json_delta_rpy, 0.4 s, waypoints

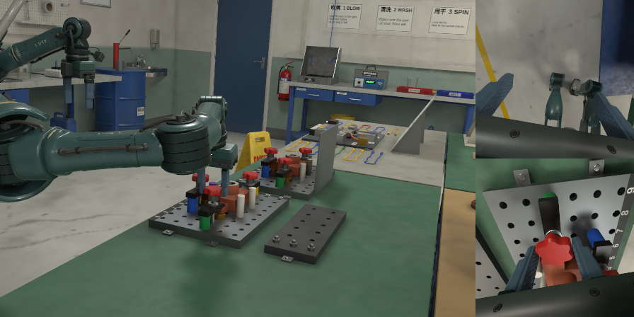R 506 -278 110, 19 9 -98, -44 90 0, 47. L 425 225 263, 0 0 -100, 0 -100 0, 110. Base. Camera -293 -1078 467, 72 65 -24, 68 -73 7

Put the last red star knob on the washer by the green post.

{"right": {"position": {"x": -0.9, "y": 0.1, "z": -3.9}, "rotation": {"roll": 0.1, "pitch": 0.2, "yaw": 0.0}, "grip": 0.34}, "left": {"position": {"x": -0.2, "y": 0.0, "z": 0.1}}}
